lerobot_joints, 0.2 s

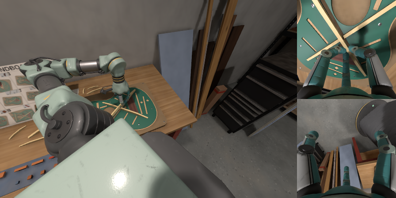R joints 122 66 -99 132 -107 119 95, 332 -299 220, 0 0 -100, -35 94 0, 142, tips 0 -82 147, 71 41 147, -71 41 147. L joints 114 100 -118 133 -125 112 108, 234 430 55, -12 -9 -99, -35 93 -4, 4, tips 0 14 147, 6 -5 145, -6 -5 146. Torso joints 360. Base. Head 45 50. Camera 78 55 530, 45 46 -77, 71 -71 0
{"right_j1.pos": 121.9, "right_j2.pos": 66.3, "right_j3.pos": -98.8, "right_j4.pos": 131.5, "right_j5.pos": -107.4, "right_j6.pos": 119.2, "right_j7.pos": 94.8, "right_grip.pos": 100, "right_thumb_x.pos": 0.0, "right_thumb_y.pos": -81.8, "right_thumb_z.pos": 146.7, "right_index_x.pos": 70.7, "right_index_y.pos": 40.8, "right_index_z.pos": 146.7, "right_middle_x.pos": -70.8, "right_middle_y.pos": 40.8, "right_middle_z.pos": 146.7, "left_j1.pos": 113.6, "left_j2.pos": 99.7, "left_j3.pos": -117.9, "left_j4.pos": 132.6, "left_j5.pos": -124.7, "left_j6.pos": 112.5, "left_j7.pos": 107.8, "left_grip.pos": 3, "left_thumb_x.pos": 0.0, "left_thumb_y.pos": 14.2, "left_thumb_z.pos": 147.0, "left_index_x.pos": 6.4, "left_index_y.pos": -5.0, "left_index_z.pos": 145.1, "left_middle_x.pos": -5.5, "left_middle_y.pos": -4.9, "left_middle_z.pos": 145.6, "t1.pos": 359.8, "forward.pos": 0.0, "left.pos": 0.0, "turn_left.pos": 0.0, "pan.pos": 45.0, "tilt.pos": 49.9}

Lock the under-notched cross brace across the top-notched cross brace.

{"right_j1.pos": 121.9, "right_j2.pos": 66.3, "right_j3.pos": -98.8, "right_j4.pos": 131.5, "right_j5.pos": -107.4, "right_j6.pos": 119.2, "right_j7.pos": 94.8, "right_grip.pos": 100, "right_thumb_x.pos": 0.0, "right_thumb_y.pos": -81.8, "right_thumb_z.pos": 146.7, "right_index_x.pos": 70.7, "right_index_y.pos": 40.7, "right_index_z.pos": 146.8, "right_middle_x.pos": -70.7, "right_middle_y.pos": 40.7, "right_middle_z.pos": 146.8, "left_j1.pos": 113.6, "left_j2.pos": 99.6, "left_j3.pos": -118.2, "left_j4.pos": 132.5, "left_j5.pos": -125.0, "left_j6.pos": 111.4, "left_j7.pos": 108.9, "left_grip.pos": 0, "left_thumb_x.pos": 0.0, "left_thumb_y.pos": 2.5, "left_thumb_z.pos": 141.2, "left_index_x.pos": -2.9, "left_index_y.pos": 1.7, "left_index_z.pos": 139.2, "left_middle_x.pos": 4.0, "left_middle_y.pos": 2.8, "left_middle_z.pos": 138.7, "t1.pos": 359.8, "forward.pos": -0.2, "left.pos": 0.0, "turn_left.pos": 0.0, "pan.pos": 45.0, "tilt.pos": 49.9}
